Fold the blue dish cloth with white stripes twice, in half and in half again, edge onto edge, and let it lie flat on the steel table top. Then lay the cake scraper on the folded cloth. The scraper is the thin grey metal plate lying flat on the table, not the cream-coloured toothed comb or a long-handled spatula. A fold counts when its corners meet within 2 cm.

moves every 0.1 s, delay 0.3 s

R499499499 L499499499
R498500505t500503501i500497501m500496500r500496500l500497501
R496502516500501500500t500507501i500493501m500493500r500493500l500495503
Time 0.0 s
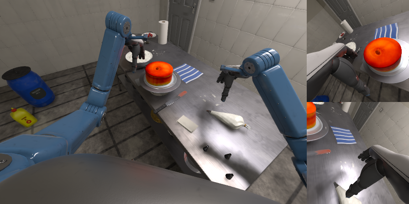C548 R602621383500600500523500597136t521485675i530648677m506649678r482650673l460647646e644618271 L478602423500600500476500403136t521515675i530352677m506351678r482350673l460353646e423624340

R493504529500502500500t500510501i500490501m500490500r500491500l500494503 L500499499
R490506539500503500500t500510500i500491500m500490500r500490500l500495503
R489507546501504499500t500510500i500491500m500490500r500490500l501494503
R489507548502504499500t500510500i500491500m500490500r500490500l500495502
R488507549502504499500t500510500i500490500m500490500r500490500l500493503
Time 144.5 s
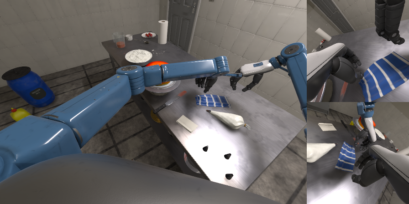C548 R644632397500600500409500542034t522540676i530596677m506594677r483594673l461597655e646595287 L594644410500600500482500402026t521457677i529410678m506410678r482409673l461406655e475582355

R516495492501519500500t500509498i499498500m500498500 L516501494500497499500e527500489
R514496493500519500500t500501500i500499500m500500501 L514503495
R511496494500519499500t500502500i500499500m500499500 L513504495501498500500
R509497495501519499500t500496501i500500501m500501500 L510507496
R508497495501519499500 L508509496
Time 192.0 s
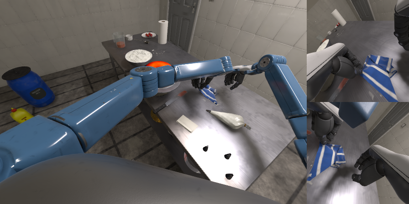C548 R639644418499600500479500598028t522541677i530591678m505591678r482592673l461595655e643606282 L590649421499600500520500402000t521443677i530426679m506430678r482430672l461427655e489580350

R492500500500507500500 L494496505500513499500
R492500500501508500500 L495496504499514499500
R493500500501508500500 L494497504500514499500
R493499500500508500500 L495496504500513499500
R492500500499508499500 L495497504500513499500
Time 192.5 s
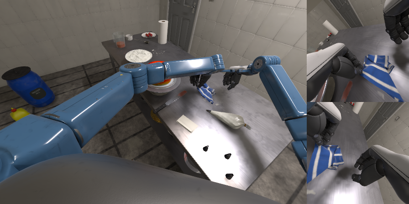C548 R635644419500600499494501600028t522541677i530591678m505591678r482592673l461595655e642609281 L587647424499600501496501400000t521443677i530426679m506430678r482430672l461427655e478579355

R492501500500508499500 L496497504500513499500
R492501500500508499500 L495498505500513499500
R492500500500507500500 L497497504500513499500e493499502
R492499500500507500500 L496497504500513499500e494498502
R493500500500508500500 L496497504500513499500
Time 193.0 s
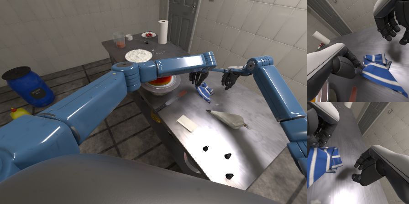C548 R632645419500600500509500600028t522541677i530591678m505591678r482592673l461595655e641611281 L585647427499600501472501404000t521443677i530426679m506430678r482430672l461427655e470579358

R493500500500508499500 L496497504500513499500
R493500500500508499500 L496497505500513499500
R492500501500508500500 L496497505500513499500
R492500500500508500500 L497498504500513499500
R493500500500507499500 L497498503500512499500
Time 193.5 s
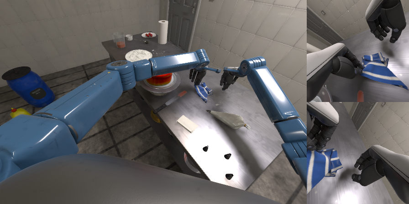C548 R629646420499600500523500597028t522541677i530591678m505591678r482592673l461595655e638613283 L585646429499600501449500414000t521443677i530426679m506430678r482430672l461427655e464579359

R494500500499505499500 L497498503500509499500
R496499500499503500500
hold
L499498499500500500500
hold
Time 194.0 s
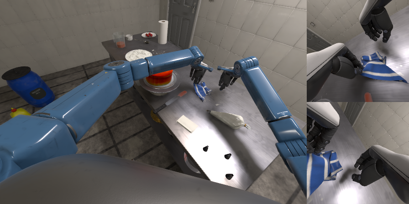C548 R626647420500600500536500593028t522541677i530591678m505591678r482592673l461595655e635615285 L584646432500600501432500427000t521443677i530426679m506430678r482430672l461427655e462579359

hold
hold
R498499499500496499500 L498500498
R497499499500492499500 L498501498
R496499499500488499500 L498501499
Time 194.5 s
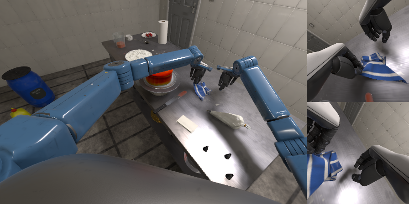C548 R626647420499600499537501593028t522541677i530591678m505591678r482592673l461595655e635615285 L584646432500600501431500428000t521443677i530426679m506430678r482430672l461427655e462579359

R496499499500485499500 L498501499
R496500499500484500500 L498501499
R496499499500485500500e504493502 L498501499
R496499499500485500500 L498501499
R496499499500485499500 L498501499
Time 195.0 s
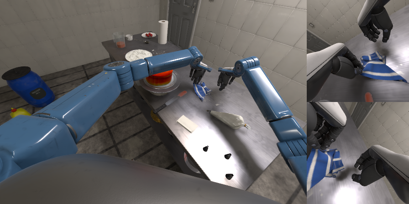C548 R625648420502600499521501598028t522541677i530591678m505591678r482592673l461595655e636614284 L583647432500600501431500428000t521443677i530426679m506430678r482430672l461427655e462580359

R495500499500484500500 L498501499
R496500499500485500500 L498501499
R496499499500485500500 L498501499499500500500
R496499499500485500500 L498500499
R496499499500485499500 L498500499
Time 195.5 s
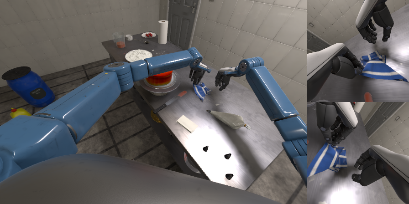C548 R623648420503600499493501600028t522541677i530591678m505591678r482592673l461595655e639611284 L583648432500600501431500428000t521443677i530426679m506430678r482430672l461427655e461581359

R495500499500486499500 L498501499
R495500499500486500500 L498501500
R495501499499487500500 L498501500
R496501500499488500500 L499501499
R495500500500488500500 L499501498
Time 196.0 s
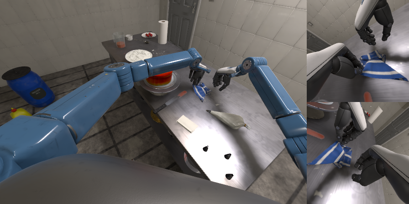C548 R621649420505600500466502594028t522541677i530591678m505591678r482592673l461595655e639609285 L583650432500600500431500428000t521443677i530426679m506430678r482430672l461427655e462581359

R496501499500488499500 L498500499
R496502499500489499500 L498500499
R494505499499490500500 L498501499
R493507500499491500500 L498502499
R492511501500494500500 L498501499
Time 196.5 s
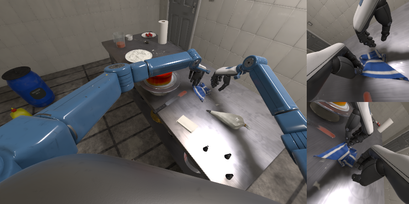C548 R619650420506600501445503583028t522541677i530591678m505591678r482592673l461595655e637607289 L583651432500600500431500428000t521443677i530426679m506430678r482430672l461427655e462582359

R493513501 L498500499
R495509499
hold
Ri500501500
R499499499
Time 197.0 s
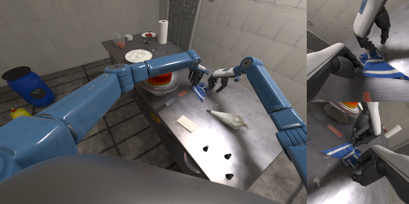C548 R617656421506600501434503575028t522541677i530591678m505591678r482592673l461595655e634607291 L582652432500600500431500428000t521443677i530426679m506430678r482430672l461427655e462583358

L499499499
R499500499
hold
R499500499
R499501499
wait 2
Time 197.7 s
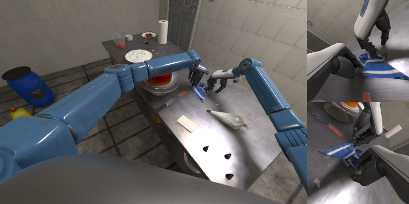C548 R616657421506600501434503575028t522541677i530590678m505591678r482592673l461595655e634608291 L582652432500600500431500428000t521443677i530426679m506430678r482430672l461427655e462583359

R503501499
R509501501
R515500502i499502500
R517500502499500499500
R517500502
R516499502i500501500
R516499502
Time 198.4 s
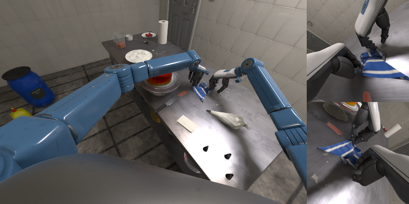C548 R621657422506600501434503575028t522541677i529591678m505591678r482592673l461595655e634607292 L583652432500600500431500428000t521443677i530426679m506430678r482430672l461427655e462583359

R515499502
R511499501i501501501
R505499500
hold
hold
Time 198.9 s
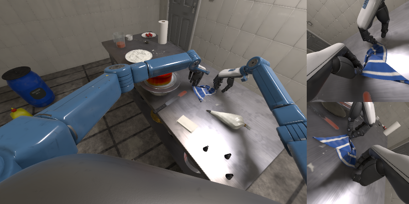C548 R630657424506600501434504575029t522541677i529592678m505591678r482592673l461595655e634603295 L582652432500600500431500428000t521443677i530426679m506430678r482430672l461427655e462583359

Ri500499500
hold
R498495499500501499500 L499499499500501500500
R497486499500502499500
R495482499500504500500 L498499498500501499500
R493484499501508501500 L498498498500502499500
R492490498501511501500
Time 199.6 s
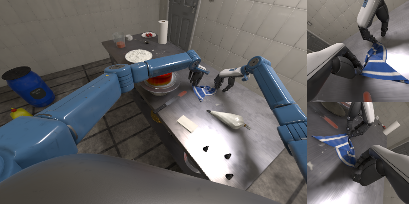C548 R630656424507600500435504576029t522541677i530591678m505591678r482592673l461595655e634603295 L582652432500600500430499428000t521443677i530426679m506430678r482430672l461427655e462583358

R493494499500513501500 L499499499500501500500
R492496499500513501500 L499499499500501500500
R491498499501514501500 L499500499500502500500
R491499498501514501500
R491498499501514501500 L498499498500501500500
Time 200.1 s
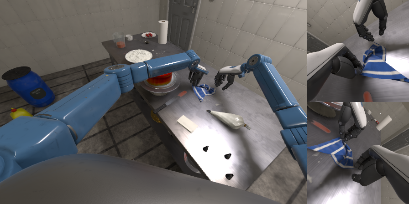C548 R627650424505600500449503586028t522541677i530591678m505591678r482592673l461595655e636604292 L582652432500600500429500430000t521443677i530426679m506430678r482430672l461427655e461583359

R491497499501514501500 L498498499500501500500
R491498498501514501500 L498499499500502500500
R492499498501513501500
R492500499500513501500 L499499499501501499500
R493500499500512500500 L499499499501502499500
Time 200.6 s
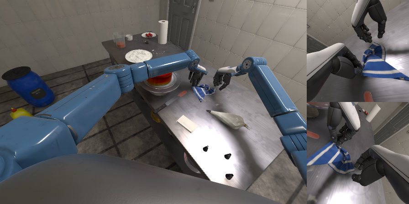C548 R623650424503600500474501596028t522541677i530591678m505591678r482592673l461595655e637609287 L582653432500600499427499432000t521443677i530426679m506430678r482430672l461427655e461583358

R492500499500511500500 Le507499500
R493501499500510500500 L499499499500501500500
R493503499500509500500e494503504 L499498499500501500500
R494505499501508500500e495503503 L498499498500502500500
R495508499500507500500
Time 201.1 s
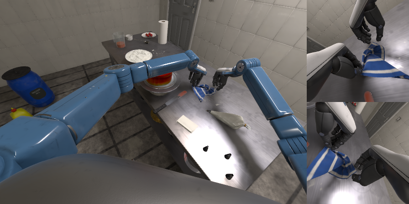C548 R620651423501600500496500600028t522541677i530591678m505591678r482592673l461595655e636612286 L582653432500600500425500434000t521443677i530426679m506430678r482430672l461427655e461583359

R495507500500505500500 L498499499500501500500
hold
hold
hold
hold
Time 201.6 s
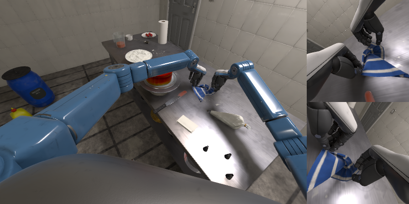C548 R618654424500600500509500600028t522541677i530591678m505591678r482592673l461595655e634615285 L582653432500600500423500436000t521443677i530426679m506430678r482430672l461427655e461583359

R496500498
R494502498
R494504498
R496505498
hold
hold
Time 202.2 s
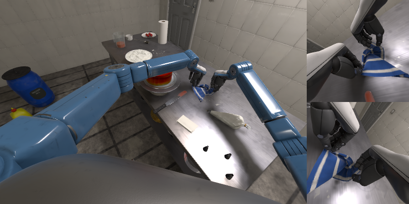C548 R616655423501600500509500600028t522541677i530591678m505591678r482592673l461595655e634615285 L582653432500600500423500436000t521443677i530426679m506430678r482430672l461427655e461583359

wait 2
R499499499
R499501500
R499503499
R499503499
R499504499
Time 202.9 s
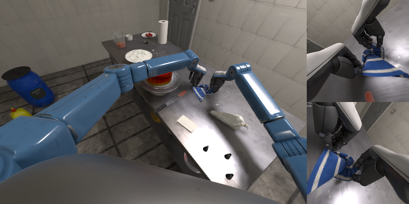C548 R616657423501600500509500600028t522541677i530591678m505591678r482592673l461595655e634616285 L582653432500600500423500436000t521443677i530426679m506430678r482430672l461427655e461583359

hold
Rt500501500
hold
Ri499501500
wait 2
Rt500504500i500496500m500497500r500496500l500496500
R499503498t500505500i501495500m500495500r500495500l500494500
Rt500506500i501495500m500495500r500495500l500494500
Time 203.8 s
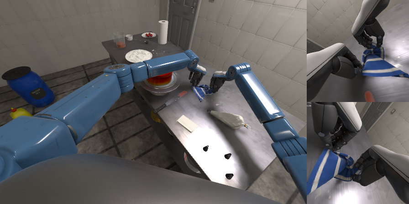C548 R616657424500600500509500600028t521541677i529591678m505591678r482592673l461595655e633616286 L582653432500600500423500436000t521443677i530426679m506430678r482430672l461427655e462583359

R499503499t500506500i500495500m500495500r500495500l501494500
Rt500507499i500495500m500495500r500495500l501494500
Rt500507499i500495500m500495500r500495500l500494500
Rt500507499i500495500m500495500r500495500l500494500
Rt500505500i500495500m500495500r500495500l500494500
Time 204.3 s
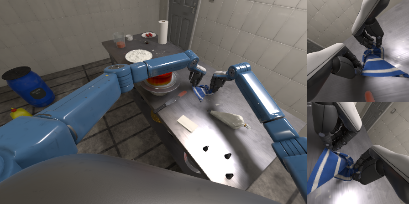C548 R616657423500600500509500600017t521545677i530584678m506584678r482585673l461586655e633616286 L582653432500600500423500436000t521443677i530426679m506430678r482430672l461427655e462583359

Rt500505500i500495500m500495500r500495500l500494500
Rt500505500i500495500m500495500r500494500l500494500
Rt500506500i500494500m500495500r500494500
Rt500507499i500494499m500495500r500495500
Rt500508499m500496500
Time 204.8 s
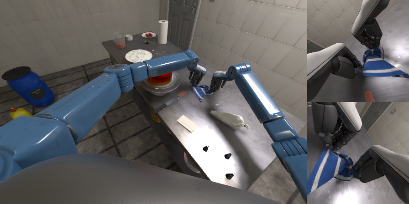C548 R616657424501600500509500600002t521552677i530576678m506576678r482576673l461576655e633616286 L582653432500600500423500436000t521443677i530426679m506430678r482430672l461427655e462583359

Rt500508498i499495498m500498499
Rt502519494i499491497m501496497
Rt503528490i498487495m501493496
R500503498t503532488i498485494m501492496
hold
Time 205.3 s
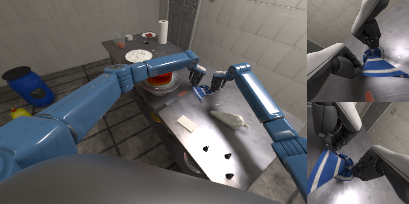C548 R616657424500600500509500600000t521553678i530571678m505572679r482571673l461573655e633616286 L582653432500600500423500436000t521443677i530426679m506430678r482430672l461427655e462583359

hold
Rm500494497
R499498499
R501495499
R502491499
R502487498
R502484497t504529489
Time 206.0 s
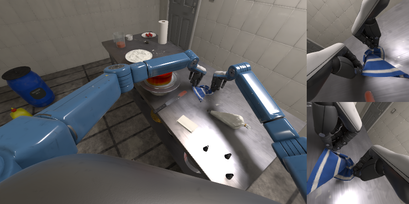C548 R616657423500600500509500600000t520555678i529572679m505570677r482570673l461573655e633616285 L582653432500600500423500436000t521443677i530426679m506430678r482430672l461427655e462583359

R502484498
R501486499
R500491499 L499499499
hold
hold
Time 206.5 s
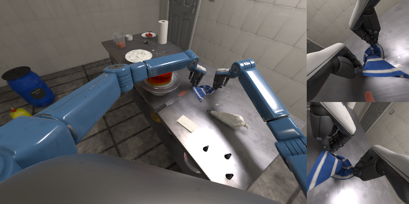C548 R618650423501600500509500600000t520556678i529572679m505570677r482570673l461573655e635614285 L582653432500600500423500436000t521443677i530426679m506430678r482430672l461427655e461583359

hold
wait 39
R501488495501499500500 L498488495501498500500
R504478491502498500500 L498476491502497499500
R506468487502497500500 L498465488502496499500
R507465485502496500500 L498463486502495499500
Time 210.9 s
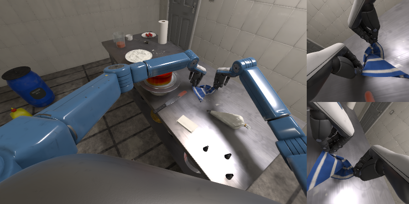C548 R618649422501600500508500600000t520556677i529572679m505570677r482570673l461573655e635614285 L582653432500600500424500435000t521443677i530426679m506430678r482430672l461427655e461583359

R507464484502496499500 L498462485502494500500e495484504
R507466483502497499500 L498464484502495500500e496483504
R505467481501497500500 L498464483502495500500e499484504
R505468479501498500500 L498466480501496500500e499486503
R505469477 L498467477500496500500
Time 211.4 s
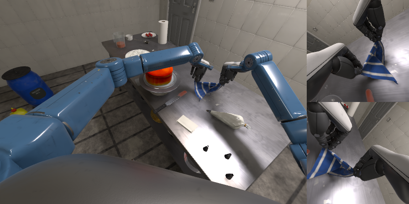C548 R621633416502600505503495600000t520556677i529572679m505570677r482570673l461573655e642610281 L582635426502600505430505429000t521443677i530426679m506430678r482430672l461427655e454577361

R504470475 L498469476500496501500
R503472473499499500500 L498470474499496501500
R503473472 L498471473499497501500
R503473472 L497472472499497501500
R503473473 L497473473499497501500e503486501
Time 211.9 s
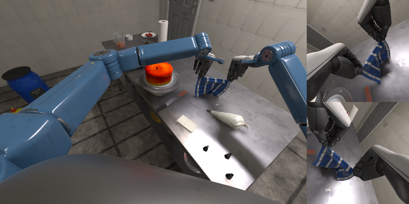C548 R624617405502600508500492600000t520556677i529573679m505570677r482570673l461573655e650606274 L582618415503600508436508423000t521443677i530426679m506430678r482430672l461427655e450569363

R503476476 L498477476499497501500e506485501
R503482481 L498482481
R502490489 L498490489
L497496497499500501500
hold
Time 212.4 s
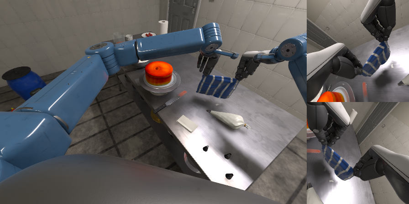C548 R625605392502600508499492600000t521557677i529573679m505570677r482570673l461573655e656602267 L582605402503600508441508419000t521443677i530425679m506430678r482430672l461427655e449562365

hold
hold
hold
hold
hold
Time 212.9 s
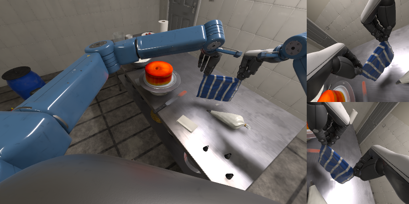C548 R625603390501600507499493600000t521557677i529573679m505570677r482570673l461573655e657601266 L582604400502600507441507419000t521442677i530425680m506430678r482430672l461427655e449561364

hold
hold
hold
hold
hold
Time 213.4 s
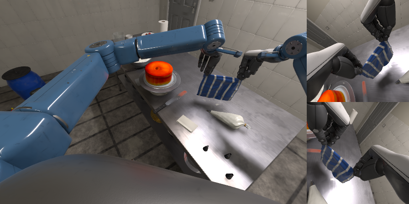C548 R625603390501600507499493600000t521557677i529573679m505570677r482570673l461573655e657601266 L582604400502600507441507419000t521442677i530425680m506430678r482430672l461427655e449561364

hold
hold
hold
hold
hold
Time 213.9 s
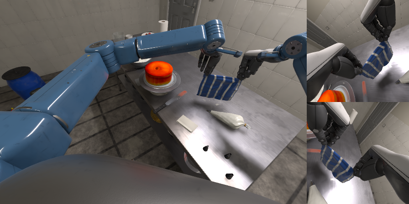C548 R625603390501600507499493600000t521557677i529573679m505570677r482570673l461573655e657601266 L582604400502600507441507419000t521442677i530425680m506430678r482430672l461427655e449561364

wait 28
R499501490499501500500e503498495 L497502491499500501500
R497504481498501500500 L497505481
R497507475498501500500 L497508475498500501500
R496510476497500500500 L497511477497500502500
R498516487496500500500 L498516488496500502500
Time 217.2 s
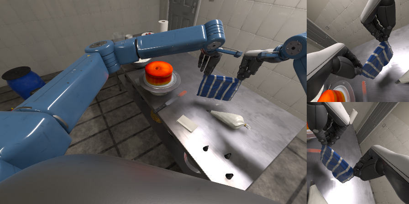C548 R624603389501600506499494600000t520557677i529573679m505570677r482570673l461573655e658601265 L581604399502600506441506419000t521442677i530424680m506430678r482430672l461427655e450561364

R501521501496500500500 L500521500496500502500
R503522513496500500500 L502523512
R505519520 L503520520498500501500
R506515524499500500500 L504516525
R506514525 L504513526e510505498
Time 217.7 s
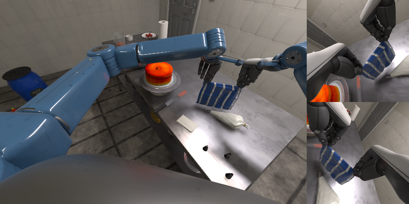C548 R623611381501600502500498600000t520557677i529573679m505570677r482570673l461573655e660603259 L581611392500600502442501419000t521442677i530425680m506430678r482430672l461427655e450565365

R506515525 L504515526e511505498
R506516525 L504516526
R506519523 L504519524
R506520522 L503521523
R505521520502501499500 L503522521502500499500
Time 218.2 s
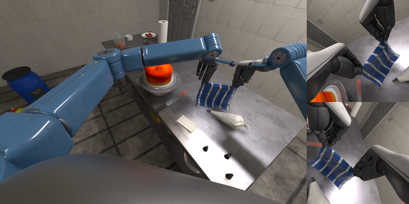C548 R626620393500600499500501600000t520557677i529573679m505570677r482570673l461573655e655605267 L584621403498600499442498419000t521442677i530425680m506430678r482430672l461427655e455568363

R505520519504501499500 L502521520503500498500
R504521517505500498500 L502520518504500498500
R504520516505500498500 L502520517505500498500
R504519514504500498500 L502518515505500499500e509509496
R503515512504500498500 L501516513504500499500e509506497
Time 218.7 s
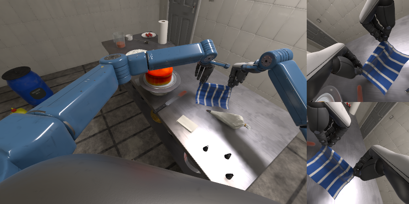C548 R629631405500600500500500600000t520557677i529573679m505570677r482570673l461573655e649608272 L587631415499600500442499419000t521442677i530425680m506430678r482430672l461427655e460573361

R502509507 L499509508
hold
hold
hold
hold
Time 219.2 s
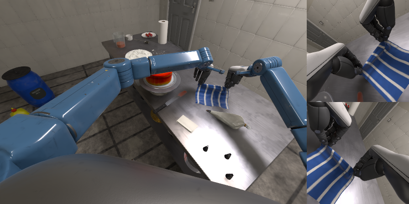C548 R631640412502600506499495600000t520557677i529573679m505570677r482570673l461573655e646611273 L589640422500600505441504419000t521442677i530425680m506430678r482430672l461427655e462577360

R499502489502500500500 L498503490502499499500
R496505479503500500500 L497505480504499498500
R495507472505500499500 L495507472505499498500
R494506471505499499500 L494506470505500499500
R495508470505499499500 L494510469505500500500
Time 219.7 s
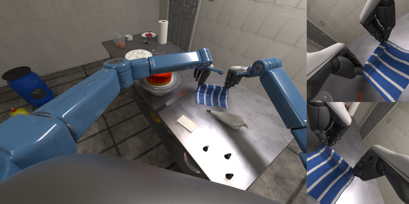C548 R631640411502600507499493600000t520557677i529573679m505570677r482570673l461573655e647612271 L589641421501600507442506419000t521442677i530425680m506430678r482430672l461427655e461578360

R495511471504499499500 L494512471504500500500e494511498
R494514473504500499500 L494513473504500499500e494511498
R493514476504500499500 L493514475504500499500e495512497
R494515478503500499500 L494516477503500500500
R495515480502500499500 L495515481503500500500
